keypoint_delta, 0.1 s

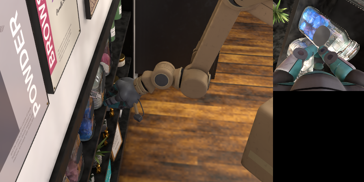R -87 853 882, -81 58 6, -58 -81 4, 5, tips 0 -15 120, 9 5 120, -12 7 121. Camera 849, 0 67 74, 100 -1 0

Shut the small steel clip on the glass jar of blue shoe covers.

R488512502489488499488478500i503501501m501499499
